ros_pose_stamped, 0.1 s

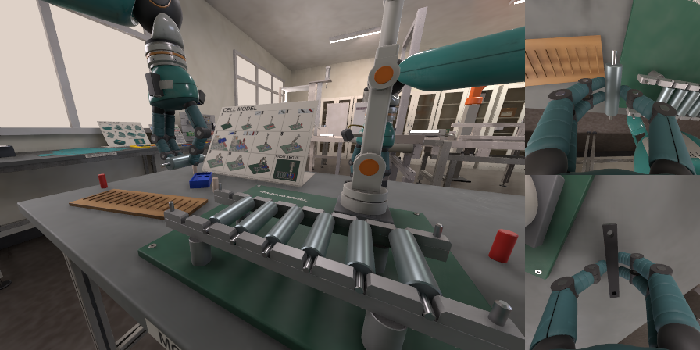R 612 -281 31, 6 1 -100, 99 13 6, 10, tips 0 -14 144, 12 13 146, -12 13 146. L 517 128 109, -4 -10 -99, -38 -92 11, 16, tips 0 17 144, 12 -16 146, -12 -16 146. Base. Head -2 15. Camera 191 -3 161, 97 -3 -26, -3 -100 0
right_pose: {position: {x: 0.6123, y: -0.2811, z: 0.0306}, orientation: {x: 0.661, y: 0.750, z: 0.024, w: 0.020}}
right_gripper: {position: 0.0101}
right_thumb: {thumb_x: 0.0000, thumb_y: -0.0141, thumb_z: 0.1443}
right_index: {index_x: 0.0115, index_y: 0.0130, index_z: 0.1460}
right_middle: {middle_x: -0.0115, middle_y: 0.0131, middle_z: 0.1457}
left_pose: {position: {x: 0.5168, y: 0.1284, z: 0.1088}, orientation: {x: 0.980, y: -0.194, z: -0.012, w: 0.052}}
left_gripper: {position: 0.0160}
left_thumb: {thumb_x: 0.0000, thumb_y: 0.0167, thumb_z: 0.1443}
left_index: {index_x: 0.0115, index_y: -0.0165, index_z: 0.1458}
left_middle: {middle_x: -0.0115, middle_y: -0.0163, middle_z: 0.1458}
base: {forward: 0.0000, left: 0.0000, turn_left: 0.000}
head: {pan: -0.032, tilt: 0.260}

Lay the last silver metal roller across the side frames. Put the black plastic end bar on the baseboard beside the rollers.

right_pose: {position: {x: 0.6129, y: -0.2802, z: 0.0413}, orientation: {x: 0.553, y: 0.833, z: 0.025, w: 0.017}}
right_gripper: {position: 0.0000}
right_thumb: {thumb_x: 0.0000, thumb_y: 0.0067, thumb_z: 0.1343}
right_index: {index_x: 0.0115, index_y: -0.0037, index_z: 0.1382}
right_middle: {middle_x: -0.0115, middle_y: -0.0029, middle_z: 0.1386}
left_pose: {position: {x: 0.4783, y: 0.0974, z: 0.1148}, orientation: {x: 0.970, y: -0.228, z: -0.022, w: 0.081}}
left_gripper: {position: 0.0012}
left_thumb: {thumb_x: 0.0000, thumb_y: -0.0006, thumb_z: 0.1364}
left_index: {index_x: 0.0115, index_y: -0.0030, index_z: 0.1407}
left_middle: {middle_x: -0.0115, middle_y: -0.0023, middle_z: 0.1399}
